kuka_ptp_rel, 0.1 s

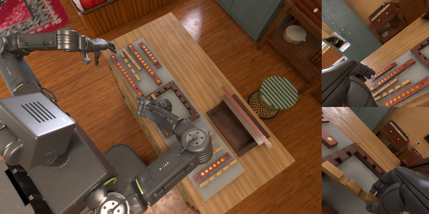R joints 92 11 -119 108 47 -79 119, 466 9 73, -1 -2 -100, 99 -16 -1, 10, tips 12 28 105, 19 51 104, 3 51 104, -8 34 56, -18 33 50. L joints -8 88 29 141 76 -81 51, 388 301 292, 0 0 -100, -100 0 0, 81, tips 13 10 103, 18 -89 104, 3 -90 105, -11 -90 102, -24 -88 86. Torso joints 732. Base. Camera 215 -252 1041, 24 27 -93, 74 -68 -1

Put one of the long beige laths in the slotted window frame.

R: PTP_REL {A1 -1.09, A2 0.45, A3 -0.35, A4 0.35, A5 -2.53, A6 0.54, A7 2.24}
R: GRIP(0.0)
